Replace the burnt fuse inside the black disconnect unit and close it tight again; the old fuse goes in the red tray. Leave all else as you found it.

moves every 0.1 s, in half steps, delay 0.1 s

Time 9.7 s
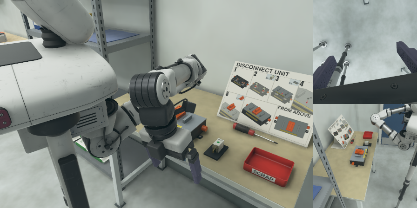C528 R511603354524597505577485437110e527567433

hold
R500494500
R500482500e500482500
R500464500e500464500
R500452500e500454500
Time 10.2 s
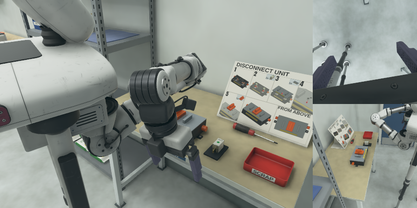C528 R511601354524597505577485437110e527566433

R500448500e499454499
R500452500e499456499
R500458500e500458500
R500464500e501460501
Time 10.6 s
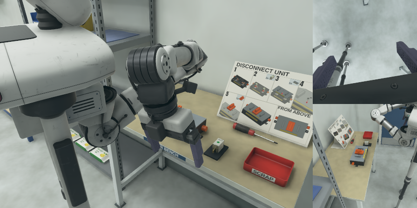C528 R511589354524597505577485438110e526554433

R500476500e501466501
hold
hold
hold
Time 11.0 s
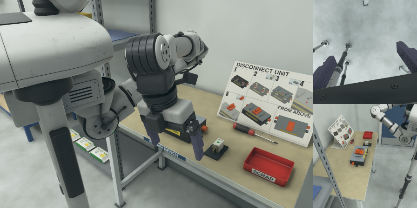C528 R511586354524597505577485437110e527550433

hold
hold
B498500500
B489500500
B474500500
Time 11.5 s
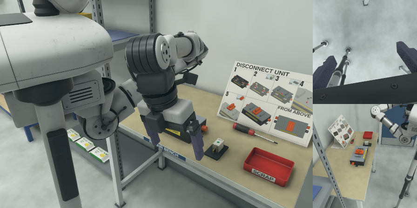C528 R510586354523597505577485437110e525550432

B459500500
B448500500
B442500500
B440500500
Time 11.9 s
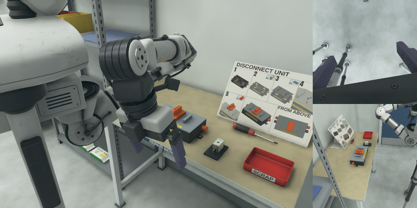C528 R495586344523597505577485437110e508550421

B443499500
B451499500
B463500500
B478500500
